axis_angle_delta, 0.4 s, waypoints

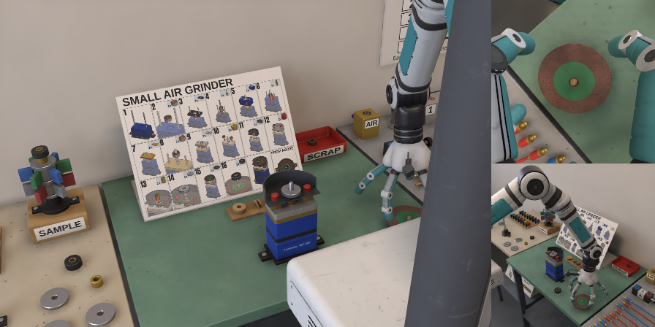R 487 -241 64, -20 1 -98, 98 -2 -20, 158, tips 0 -71 146, 64 -21 146, 69 95 130, -69 95 129, -65 -21 147. Base. Camera -272 417 775, 80 -29 -53, -37 -93 -5

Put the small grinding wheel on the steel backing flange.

position: 0.0 0.0 -0.3; rotation: -0.92 0.36 -0.14 0.2; thumb: 0.0 0.0 0.0; index: 0.0 0.0 0.0; middle: 0.0 0.0 0.0; ring: 0.0 -0.1 0.1; little: 0.0 0.0 0.0
